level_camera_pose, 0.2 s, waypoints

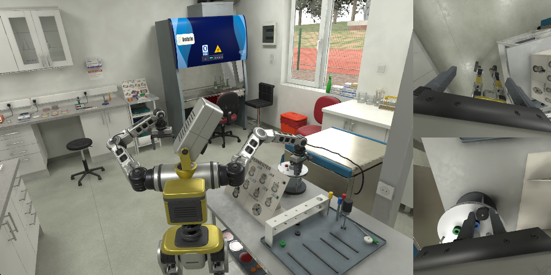R 501 839 1360, 0 100 0, -79 0 -61, 32. L -296 630 1385, 0 100 0, 100 0 -1, 110. Base. Camera 1004, -3 39 92, 100 7 0
R625710590500600500421500439032 L426658596500600500600500499110 B500500500

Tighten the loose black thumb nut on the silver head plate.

R625710590500600500424500435023
